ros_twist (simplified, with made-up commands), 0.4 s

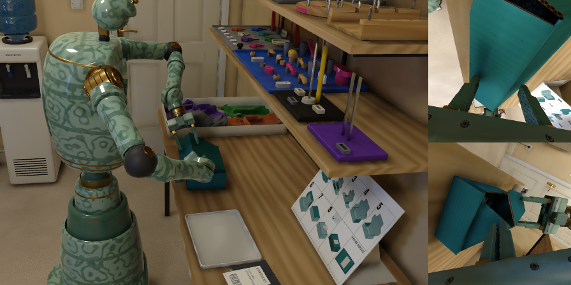R 383 -167 878, 7 92 -39, -63 34 70, 3. L 379 -14 885, 27 -54 -80, 94 -2 33, 63. Base. Camera 116 -1636 1689, 20 88 -43, 98 -20 4

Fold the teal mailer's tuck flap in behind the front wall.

right_twist: {linear: {x: 0.056, y: -0.021, z: 0.009}, angular: {x: -0.49, y: 0.49, z: -0.34}}
right_gripper: {position: 0.000}
left_twist: {linear: {x: 0.000, y: 0.000, z: 0.000}, angular: {x: 0.00, y: 0.00, z: 0.00}}
left_gripper: {position: 0.063}
cmd_vel: {linear: {x: 0.000, y: 0.000}, angular: {z: 0.000}}
